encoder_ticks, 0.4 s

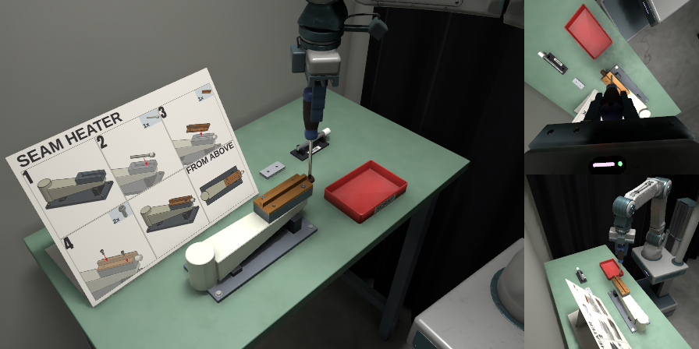R joints -32 11 1 83 0 86 154, 448 249 289, 0 0 -100, -86 52 0, 32. Torso joints 430. Camera -62 712 730, 62 -43 -66, -57 -82 -1
1686,2172,2060,2988,2047,3030,3800,32,430

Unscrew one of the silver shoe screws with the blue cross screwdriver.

1685,2178,2059,2986,2046,3026,3807,25,430
